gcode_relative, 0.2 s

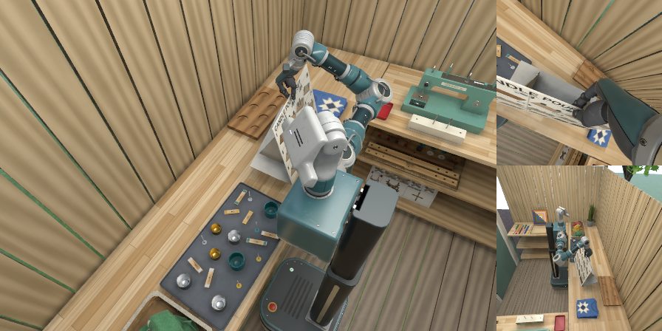R 326 -422 383, -37 1 -93, 93 -2 -37, 0, tips 14 38 124, 24 49 125, 9 52 124, -10 43 56, -22 42 51. Base. Camera -61 449 1187, 36 -49 -79, -86 -51 -6

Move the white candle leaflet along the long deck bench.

G91 G1 X5.1 Y13.0 Z0.9
